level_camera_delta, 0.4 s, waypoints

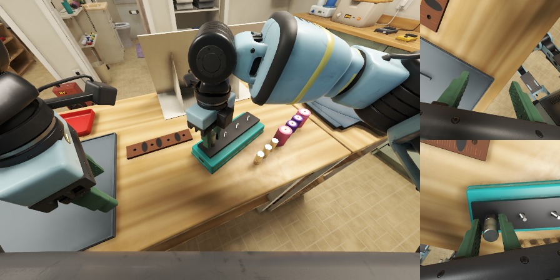R 5 291 242, 0 100 0, 63 0 78, 29. L -184 231 89, 0 100 0, 66 0 -75, 66. Base. Head 0 51. Camera 376, 0 77 63, 100 0 0

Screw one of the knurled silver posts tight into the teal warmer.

R500500500500501500487 L501500500500500500500 B500500500
